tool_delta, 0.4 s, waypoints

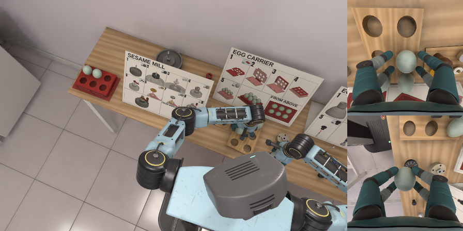R 451 1094 189, 0 100 0, 45 0 89, 24, tips 19 -20 131, 19 20 131, -19 23 131, -19 -23 131. L 337 1186 338, -1 100 0, -89 -1 45, 49, tips 19 33 131, 19 -32 131, -19 -32 131, -19 32 131. Base. Camera 1235, 0 95 33, 100 0 0

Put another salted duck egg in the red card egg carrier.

R500500500500500500485t500506498i500492497m500489497r500509498 L500500510500499500501t500500500i500500500m500500500r500500500 B500500500
